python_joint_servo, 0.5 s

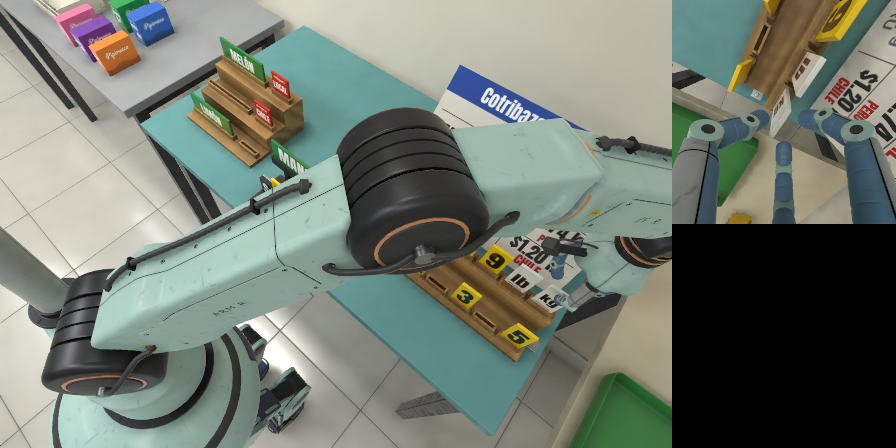R joints 40 45 57 5 72 -42, 485 -412 1005, 0 1 -100, 100 0 0, 34, tips 0 -25 146, 22 12 146, -22 12 147. Torso joints 280. Base. Camera 70 -254 1561, 38 32 -87, 67 -74 2
arm.servo_j([0.703, 0.791, 1.002, 0.096, 1.250, -0.728])
arm.gripper.move(0.034)
arm.move_thumb(0.000, -0.025, 0.146)
arm.move_index(0.022, 0.012, 0.146)
arm.move_middle(-0.022, 0.012, 0.147)
torso.move(0.280)
base.move(0.000, 0.000, 0.000)

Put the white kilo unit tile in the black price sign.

arm.servo_j([0.703, 0.797, 1.015, 0.096, 1.226, -0.729])
arm.gripper.move(0.024)
arm.move_thumb(0.000, -0.020, 0.147)
arm.move_index(0.018, 0.010, 0.146)
arm.move_middle(-0.017, 0.010, 0.147)
